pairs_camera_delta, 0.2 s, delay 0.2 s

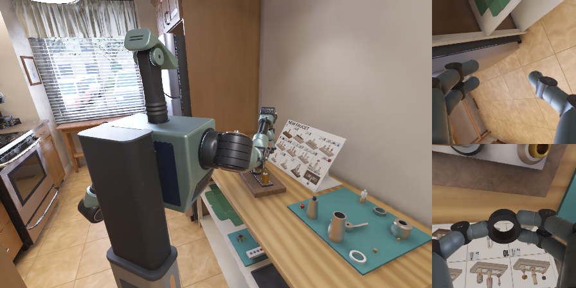R 298 40 1214, 11 85 51, -43 -42 80, 27, tips 0 -23 129, 12 21 130, -12 21 130. L -281 249 1308, 20 41 89, -19 91 -37, 60, tips 0 39 145, 12 -38 147, -12 -38 146. Base. Camera 1498, -5 -93 -37

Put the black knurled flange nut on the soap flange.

R: position x=-45 y=-7 z=+38 rotation rx=-3.2 ry=-12.6 rz=-5.5 grip=-14 thumb thumb_x=+0 thumb_y=+7 thumb_z=-3 index index_x=+0 index_y=-7 index_z=-3 middle middle_x=+0 middle_y=-9 middle_z=-4 | L: position x=+0 y=+0 z=+0 thumb thumb_x=+0 thumb_y=+0 thumb_z=+0 index index_x=+0 index_y=+0 index_z=+0 middle middle_x=+0 middle_y=+0 middle_z=+0 | base forward=+0 left=+0 turn_left=+0.0
